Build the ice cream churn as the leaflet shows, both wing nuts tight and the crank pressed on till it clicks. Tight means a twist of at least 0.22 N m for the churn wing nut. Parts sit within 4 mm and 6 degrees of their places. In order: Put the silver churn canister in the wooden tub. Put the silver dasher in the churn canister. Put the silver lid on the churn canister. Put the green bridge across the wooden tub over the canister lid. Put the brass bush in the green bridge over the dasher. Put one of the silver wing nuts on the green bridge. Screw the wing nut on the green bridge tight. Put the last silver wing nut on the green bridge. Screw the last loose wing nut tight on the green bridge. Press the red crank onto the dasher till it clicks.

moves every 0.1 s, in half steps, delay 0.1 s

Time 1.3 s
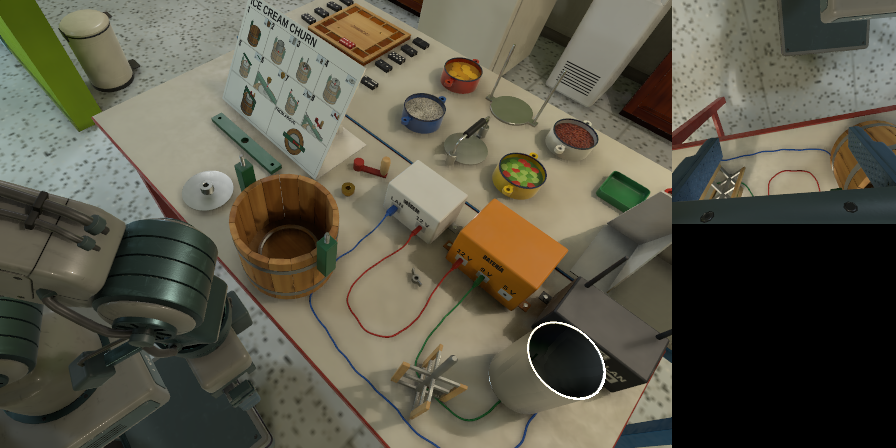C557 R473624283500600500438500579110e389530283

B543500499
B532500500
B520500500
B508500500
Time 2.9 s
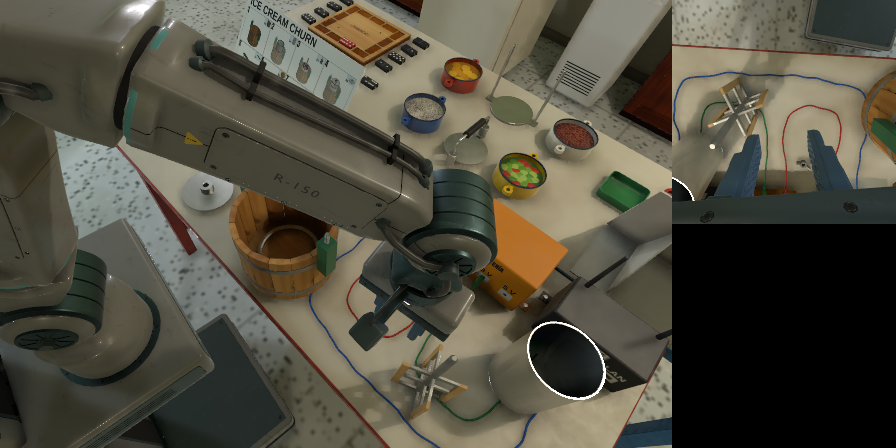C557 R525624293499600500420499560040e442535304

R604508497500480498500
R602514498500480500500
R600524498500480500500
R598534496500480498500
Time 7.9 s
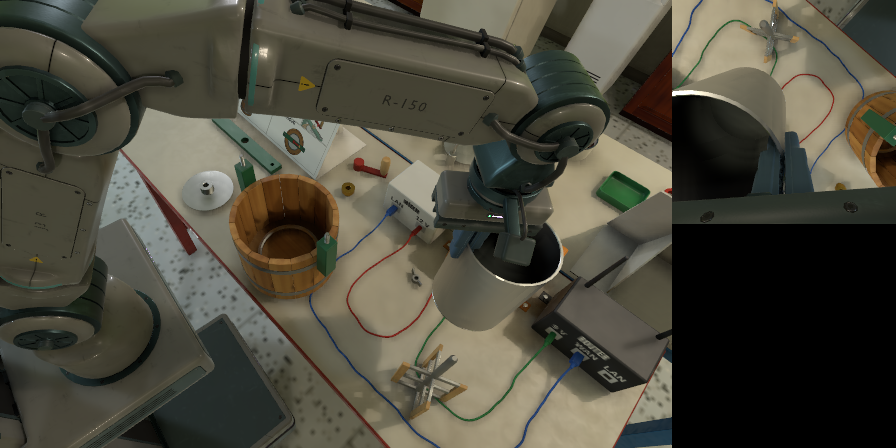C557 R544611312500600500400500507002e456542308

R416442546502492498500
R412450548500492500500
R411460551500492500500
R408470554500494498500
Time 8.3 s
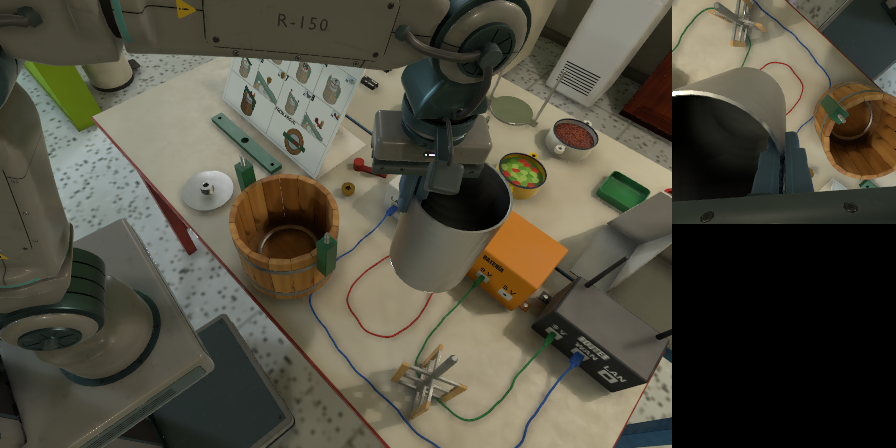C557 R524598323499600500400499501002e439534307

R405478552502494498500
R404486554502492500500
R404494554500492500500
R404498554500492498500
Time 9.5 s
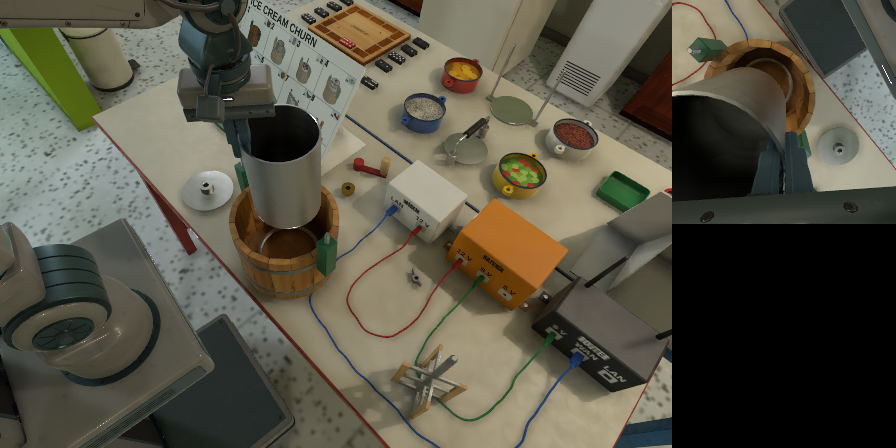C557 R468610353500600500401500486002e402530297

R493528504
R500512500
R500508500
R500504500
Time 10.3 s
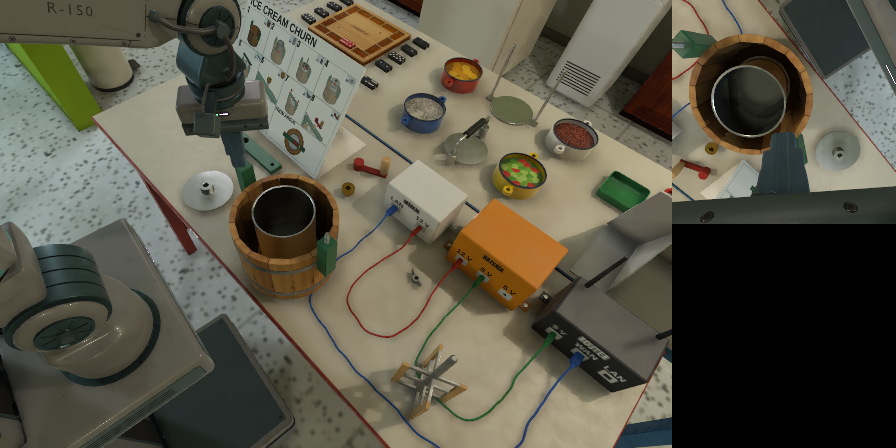C557 R466616354501600500401501485000e403530297

hold
R519500483500502500540
R539500465
R560500446500504500500
R571498435500504500500
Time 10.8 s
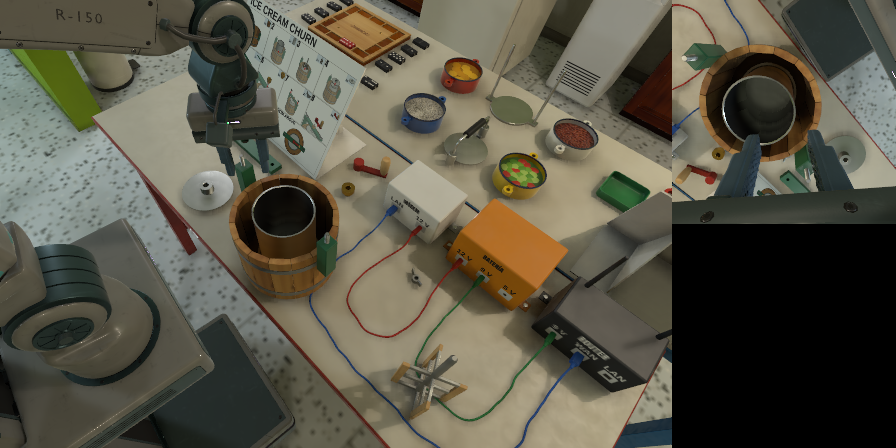C557 R472616349501600500401501486040e404530297

R578498429500506500500
R582500428500506500500
R582500428500506500500
R582500426
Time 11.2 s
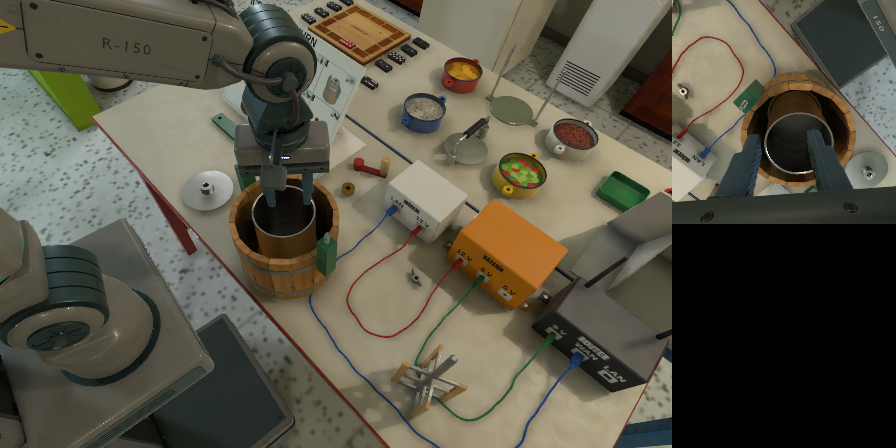C557 R489616334500600501400500491040e410530300

R582500426498504500500
R580500427498506500500
R580500429500506498500
R580500429500506498500
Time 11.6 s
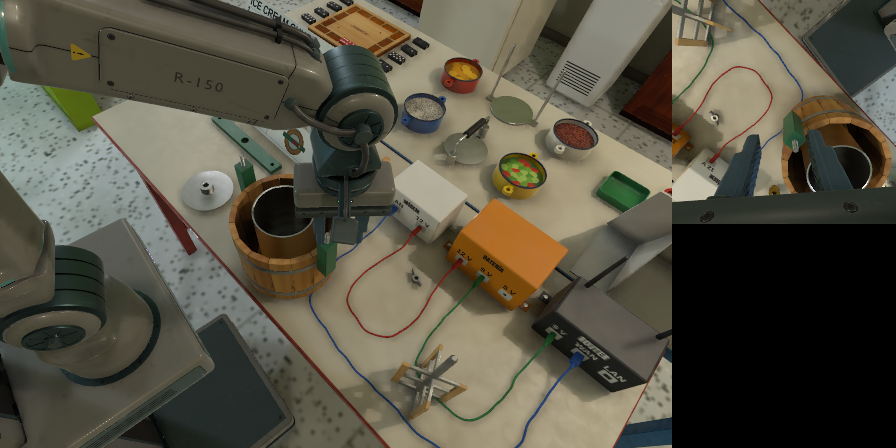C557 R507616318499600500400499494040e422531303

R582500426500506500500
R582504428500506500500
R580514429500506498500
R578524429498506498500
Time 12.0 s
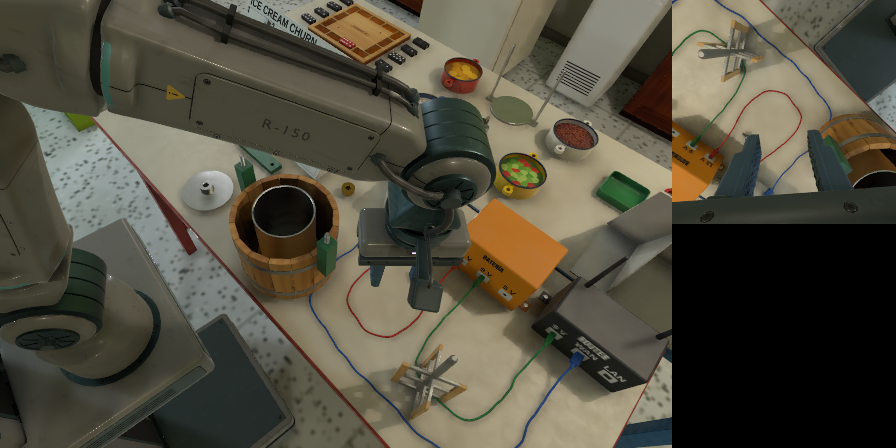C557 R525617303500600501400500498040e438534305

R575538432
R570548439500504500500
R558552450500504500500
R543550462500504498500
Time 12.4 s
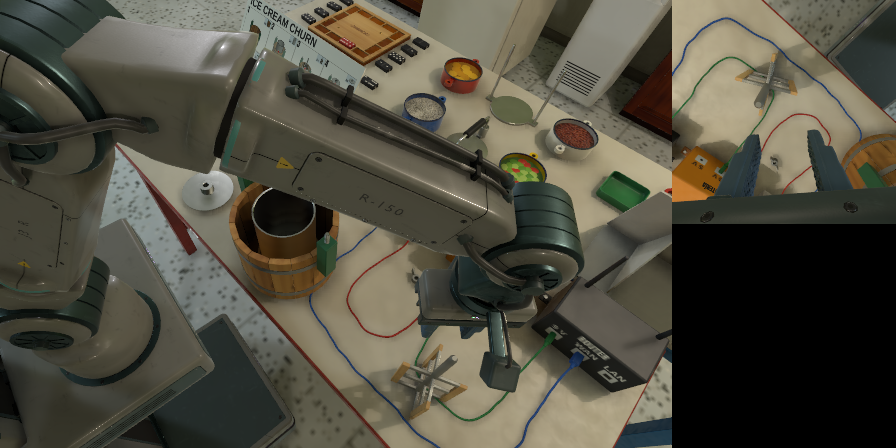C557 R541625289499600500400499502040e456541303

R524540480
R509526494
R500514500
hold
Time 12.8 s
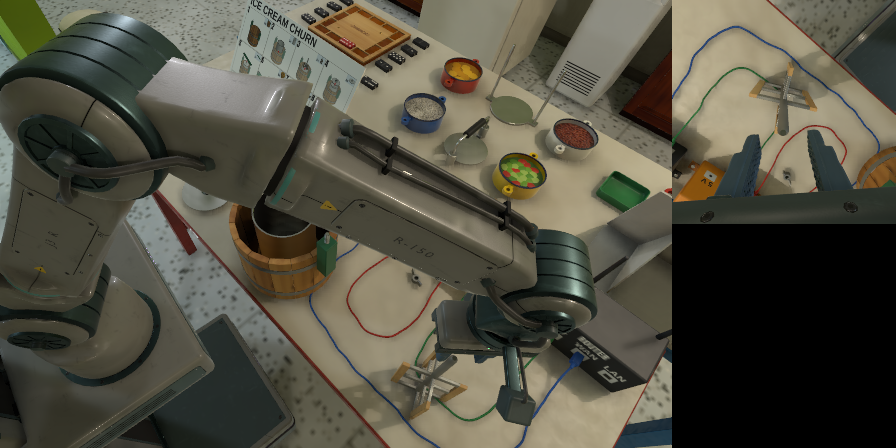C557 R546633285500600500400500503040e464546302

R500500500
hold
R500502500
R502520502
R503540503
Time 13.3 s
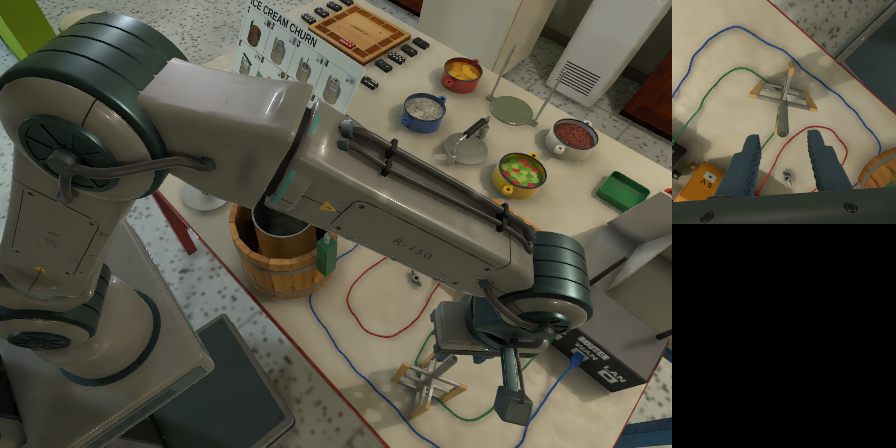C557 R546634285500600500400500503040e464546302

R503552503
R500554500
R500542498
R500528500
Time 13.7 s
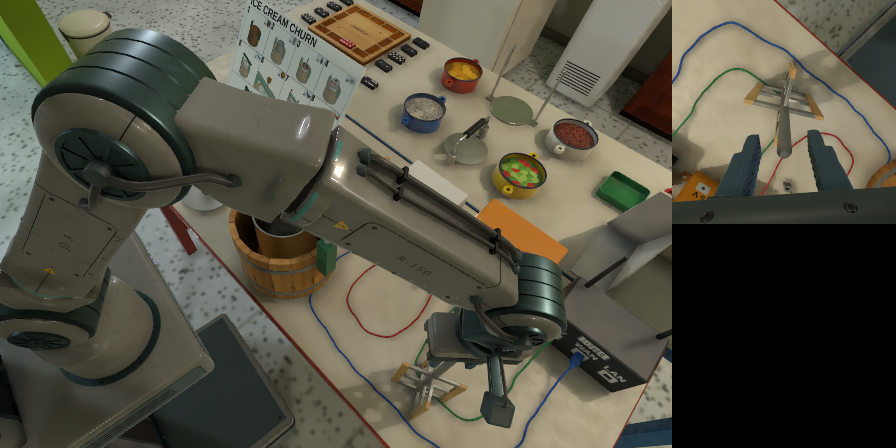C557 R546645285500600500400500503040e467549302

R500514500
hold
hold
R500498500500500500460
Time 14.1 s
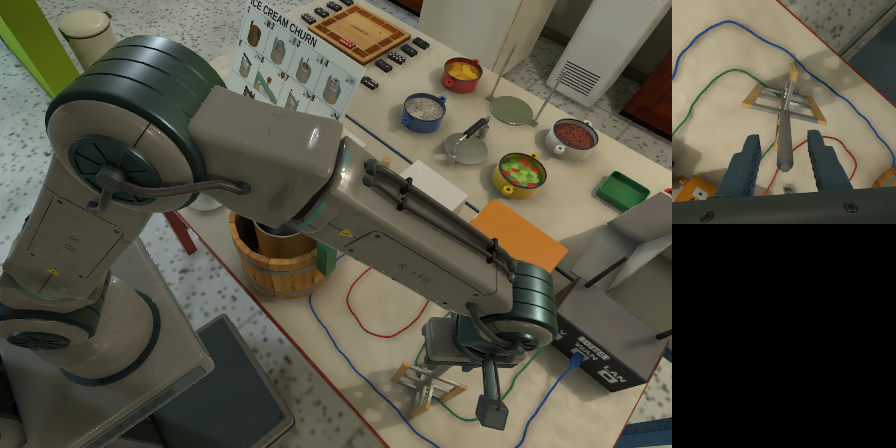C557 R546648285500600500400500503040e469550302

hold
R500500500
hold
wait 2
R497478503
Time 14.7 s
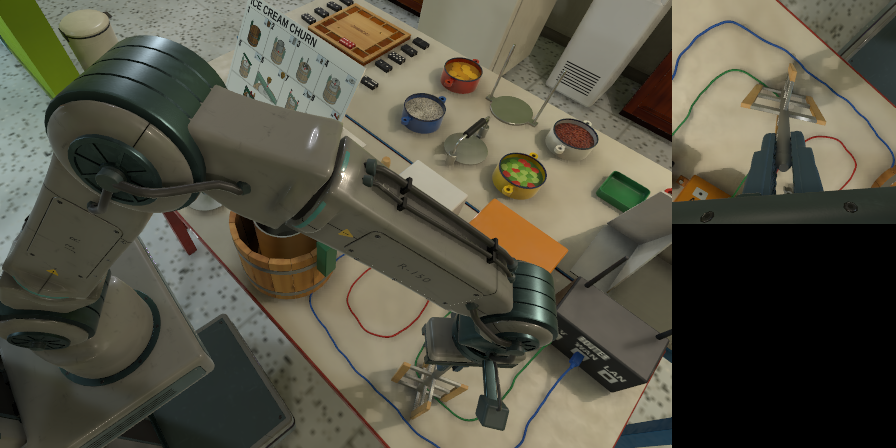C557 R546648285500600500400500503011e469550302

R494454508500502500500
R482430520500506500500
R469418534500508500500
R461412544500510500500
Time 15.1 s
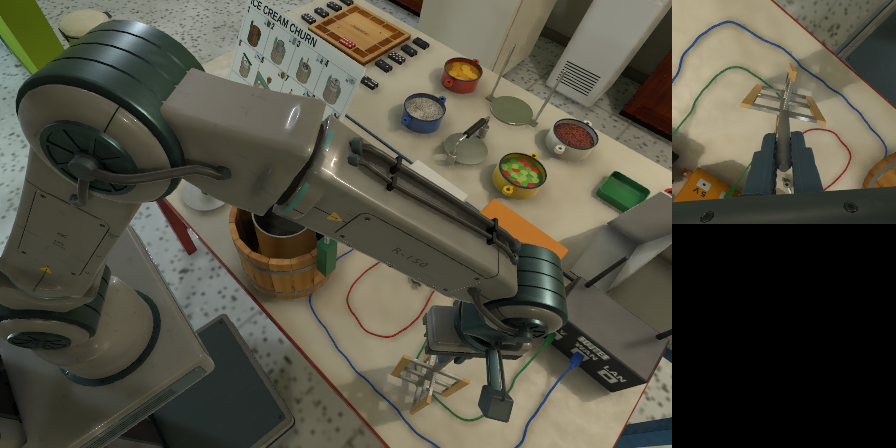C557 R545639287500600500400500506011e464546303

R459412546500510500500
R461414544500510500500
R461414544500510500500
R459414544500510500500
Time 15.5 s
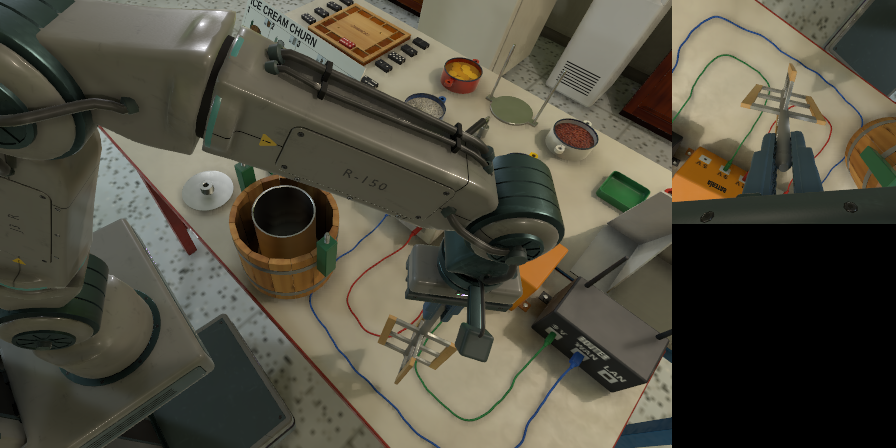C557 R536620296500600500401500513011e451539305

R461414544500510500500
R461414546500510500500
R459414546500510500500
R456418549502510500500
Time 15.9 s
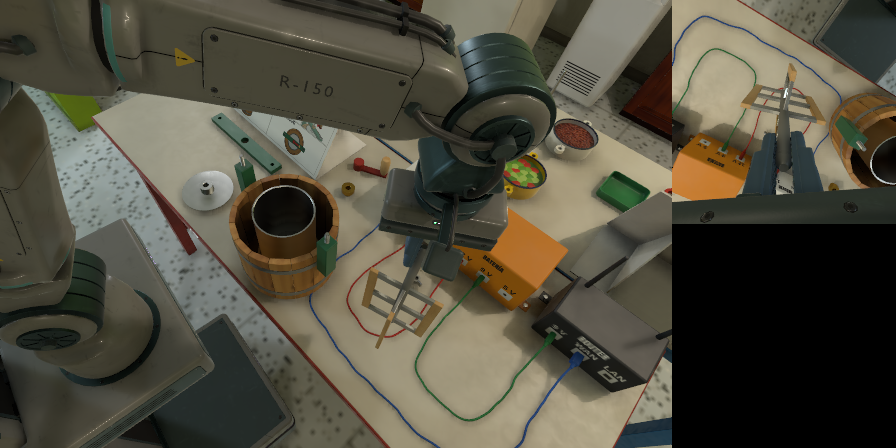C557 R528604305500600499402500519011e439534306

R453424554502510500500
R448436561500510500500
R441448567500510500500
R436462572500510500500
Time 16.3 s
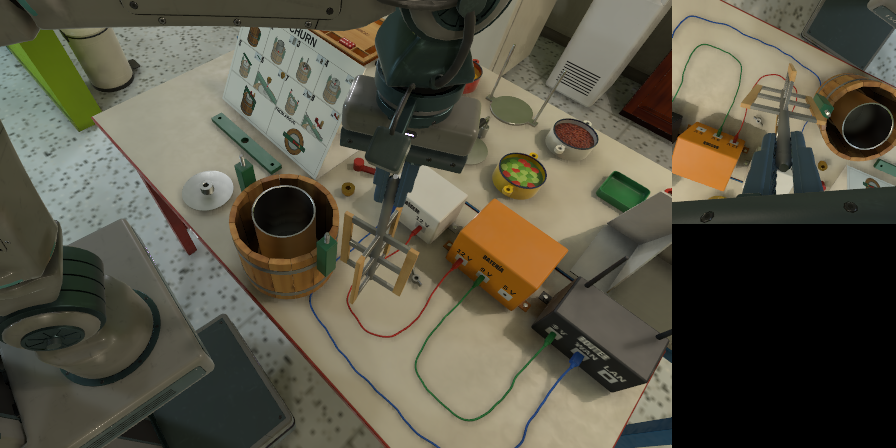C557 R516585318499600500404500528011e429532305

R433474575500510500500
R431488577500510500500
R431496577502510500500
R431500577502510500500
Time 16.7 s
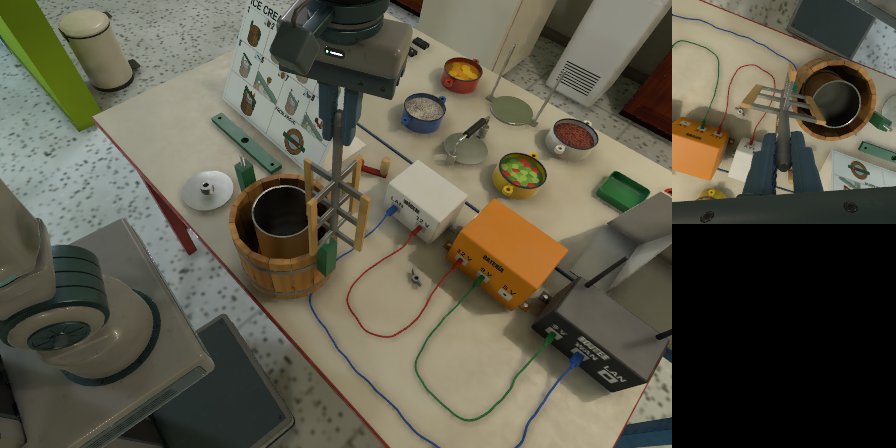C557 R501579333500600499406500535011e419530303

R433508577500510500500
R438530569500508500500
R448552559500508500500
R461560544500508502500
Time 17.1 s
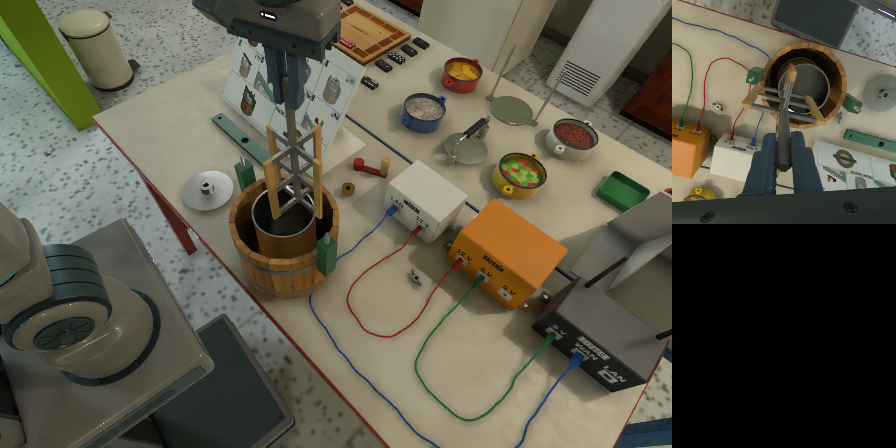C557 R487582350500600499409501542011e412530301

R474556528500506502500
R487544515
R495528505
R500512500
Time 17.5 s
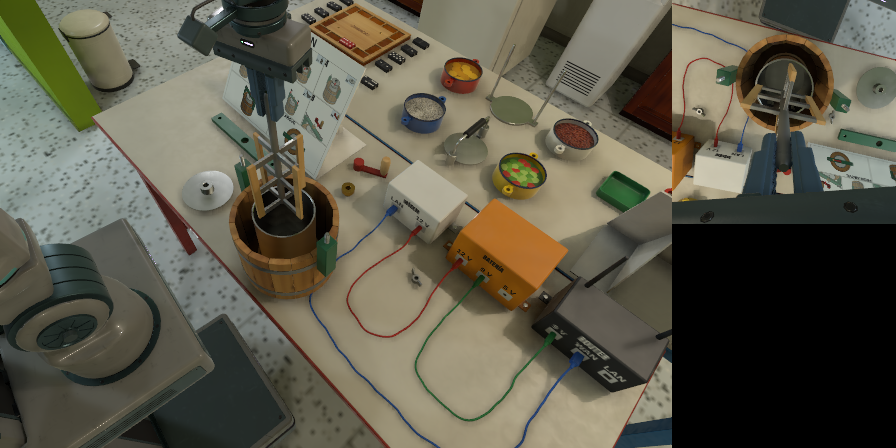C557 R480594356500600500411500546011e411530301

hold
hold
hold
R500518498
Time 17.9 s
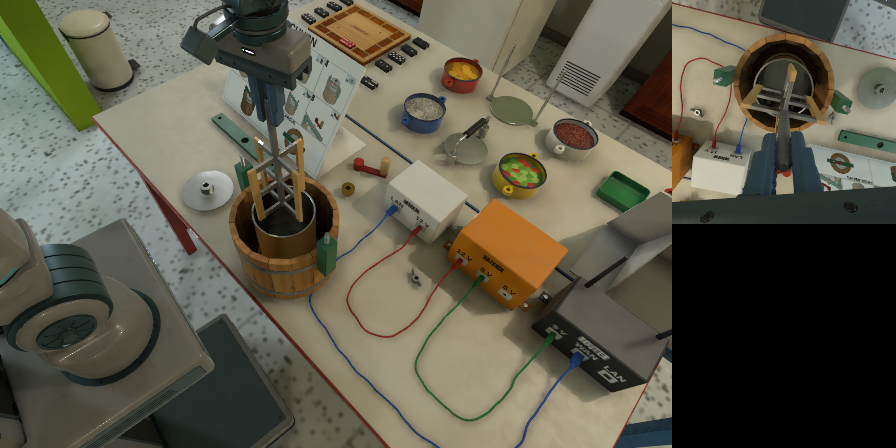C557 R480596356500600500411500546011e411530301

R500536498502500498500
R500550498
R500558498
R500576500
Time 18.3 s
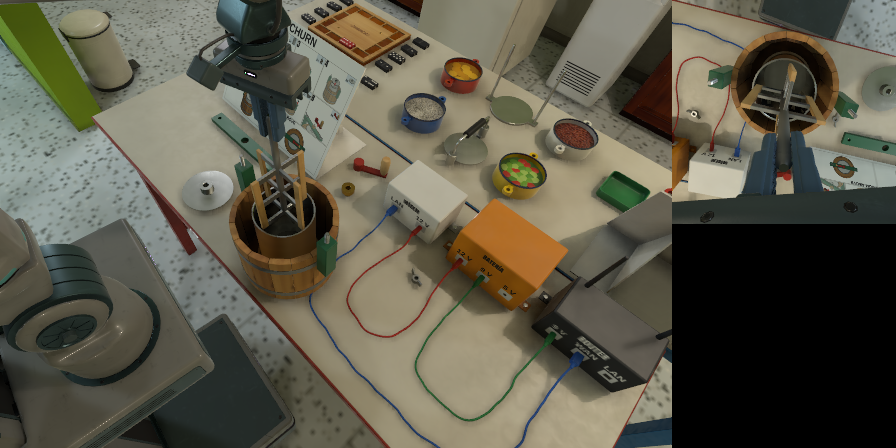C557 R480605356501600500411501546011e411530301

R500590500
R500596500
R500594500
R500582500
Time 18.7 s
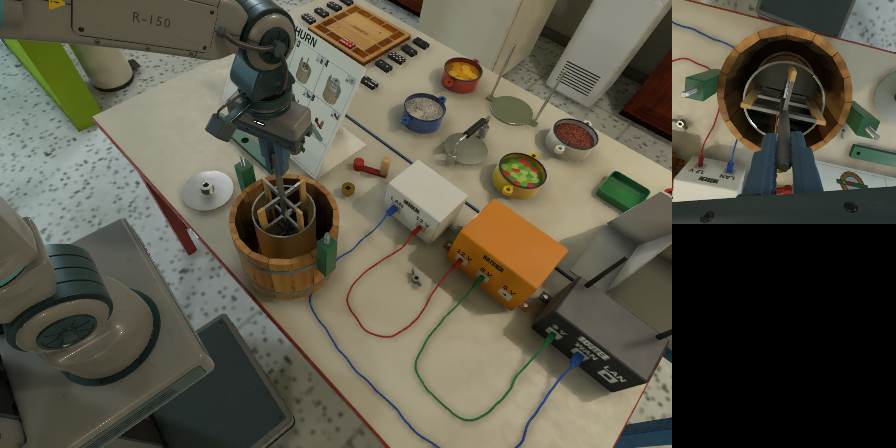C557 R480622356501600500411501546011e416530305

R500566500
R500550500
R500540500
R500528500
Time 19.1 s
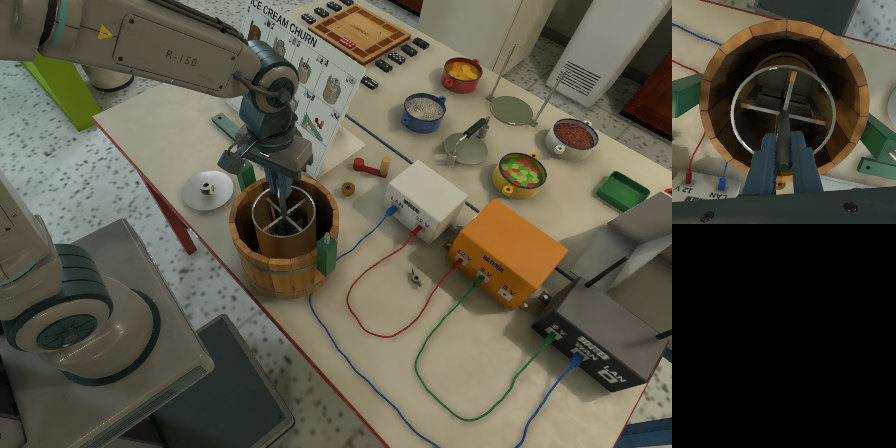C557 R480638356501600500411501546011e422531309

R498520498
R498510498
R500502500
hold
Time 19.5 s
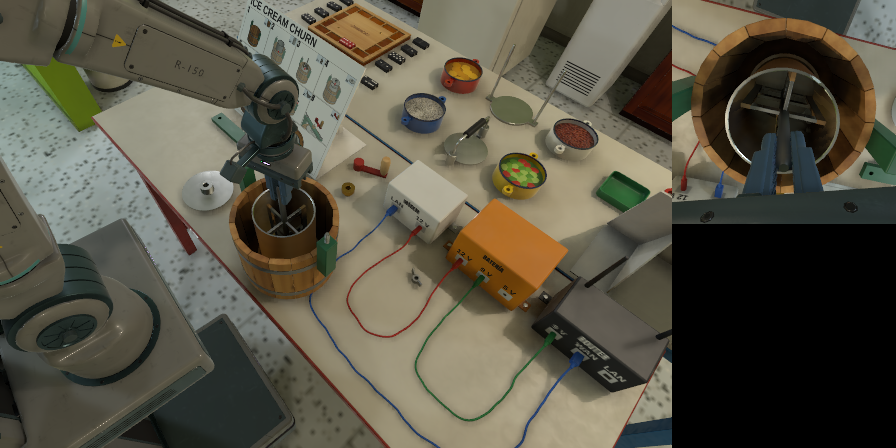C557 R480642356501600500411500546011e424531311

hold
R500502500500500500540
R500502500500500500540
R500500500500500500532
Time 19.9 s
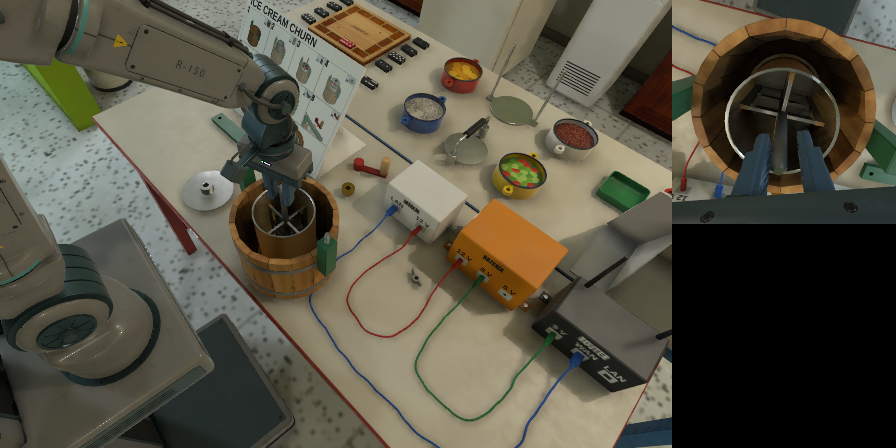C557 R480643356500600500411500546038e424531311

hold
R500494500
R502474500
R500448502
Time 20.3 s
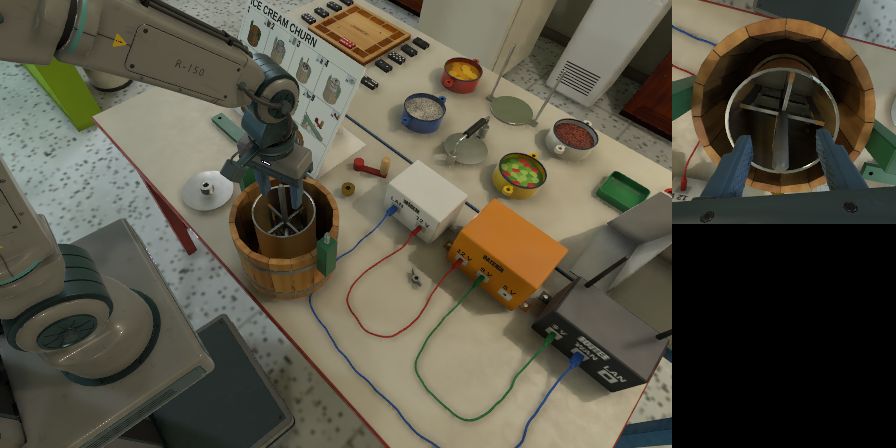C557 R480641356500600500411500546055e424531311

R491422506
R479408517500498500500
R458414534
R442432550500498500500
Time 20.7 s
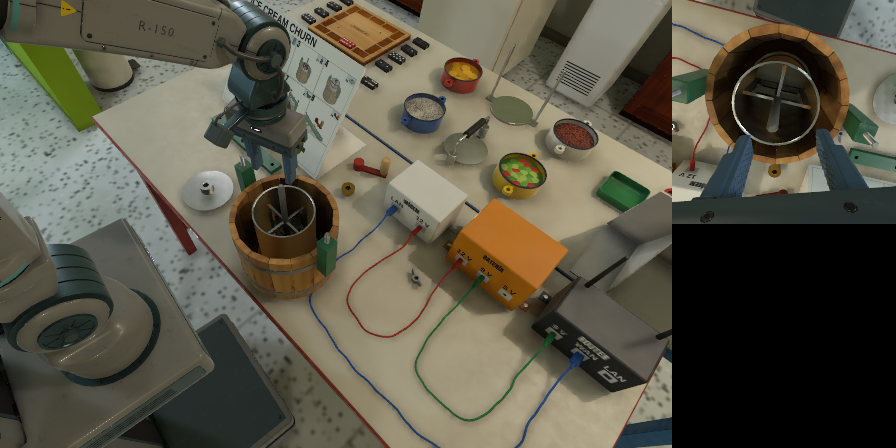C557 R477624359501600500411500545055e417530306

R428464561500498500500
R419492569500496502500
R418514572
R421528569500498500500
